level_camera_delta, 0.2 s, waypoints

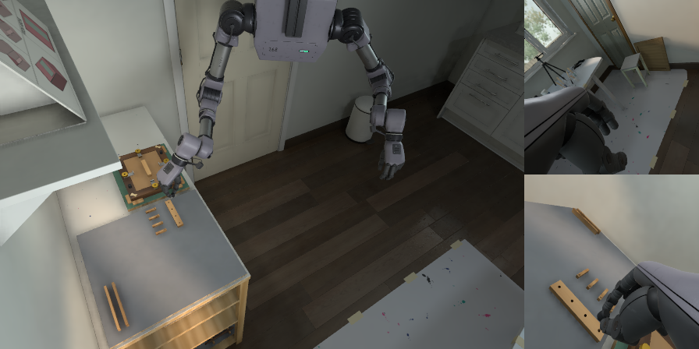R -284 1045 835, -4 100 -4, -70 -6 -71, 1, tips 15 34 124, 21 56 125, 5 45 63, -12 42 56, -28 39 51. L 567 940 915, -1 100 0, -3 0 100, 34, tips 15 -23 124, 23 -71 125, 5 -71 125, -11 -40 66, -27 -38 60. Base. Camera 1142, 6 73 68, 100 -8 0

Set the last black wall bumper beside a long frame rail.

R487500547501508500499t502510497i499490496m500500500r500500500l500499500 L500500500500500500501t500500500i500500500m500500499r500500500l500500499 B500500500
